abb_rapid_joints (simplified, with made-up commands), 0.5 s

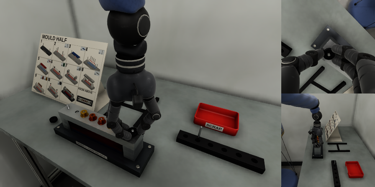R joints 130 46 -124 131 -70 18 43, 581 -253 124, 0 0 -100, -60 80 0, 16, tips 0 -21 176, 15 17 177, -15 20 177. Torso joints 607. Base. Camera 319 -419 435, 74 40 -54, 47 -88 -1
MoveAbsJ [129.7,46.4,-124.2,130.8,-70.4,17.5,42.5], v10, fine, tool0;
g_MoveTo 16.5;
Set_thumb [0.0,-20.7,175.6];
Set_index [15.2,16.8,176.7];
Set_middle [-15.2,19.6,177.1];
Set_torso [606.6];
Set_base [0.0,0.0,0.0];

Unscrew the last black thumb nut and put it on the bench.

MoveAbsJ [131.0,45.0,-125.8,130.7,-68.8,17.7,-12.8], v20, fine, tool0;
g_MoveTo 1.8;
Set_thumb [0.0,-7.9,170.6];
Set_index [15.2,12.2,174.3];
Set_middle [-15.2,10.1,173.9];
Set_base [0.1,0.0,0.0];
